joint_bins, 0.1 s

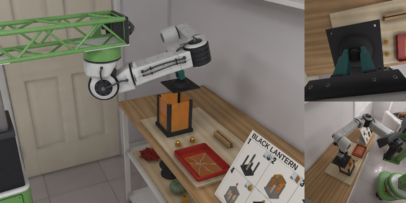R joints 23 104 -89 98 -93 85 79, 804 214 298, 30 -2 -95, -5 -100 0, 27. Torso joints 439. Base. Camera -63 -1167 949, 41 80 -44, 89 -46 -1

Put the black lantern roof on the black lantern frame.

131 127 127 137 126 127 135 1 128 128 128 128
